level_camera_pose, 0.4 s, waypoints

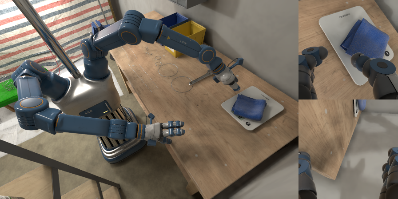R 15 555 226, 95 32 -4, 32 -95 -1, 115, tips 0 -71 116, 15 71 117, -15 70 117. L 320 543 445, 67 69 -26, -5 -31 -95, 48, tips 0 16 116, 15 -40 118, -15 -70 117. Camera 642, -12 80 59, 99 14 0
R504639306595532496532405499115t500500500i500500500m500500500 L580636361567569474495469405048t500500500i500500500m500500500

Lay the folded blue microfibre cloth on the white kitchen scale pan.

L580636361567569474495470405052t500506499m500508503
